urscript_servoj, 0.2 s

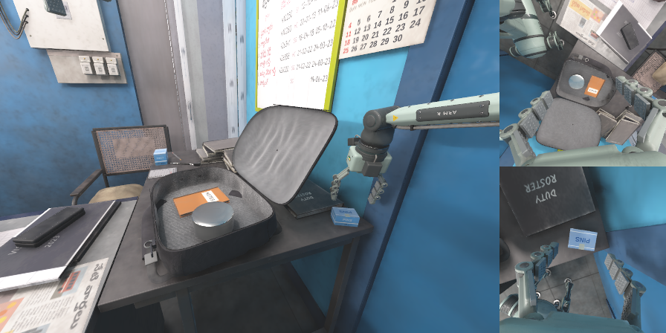R joints 116 7 -127 61 -58 64 28, 719 -19 866, 25 6 -97, 26 -97 0, 92. L joints 166 -7 117 63 18 115 126, 352 430 1277, 0 0 -100, 0 100 0, 116. Torso joints 264. Camera 151 41 1162, 83 41 -38, 44 -90 0
servoj([2.0297, 0.1229, -2.2133, 1.0729, -1.0050, 1.1176, 0.4973]) # right
rq_move(53) # right
servoj([2.8926, -0.1247, 2.0398, 1.1075, 0.3083, 2.0094, 2.1907]) # left
rq_move(0) # left
set_torso([0.264])

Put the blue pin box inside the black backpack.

servoj([2.0224, 0.1246, -2.2137, 1.0755, -1.0120, 1.1019, 0.4922]) # right
rq_move(68) # right
servoj([2.8916, -0.1241, 2.0400, 1.1065, 0.3086, 2.0098, 2.1912]) # left
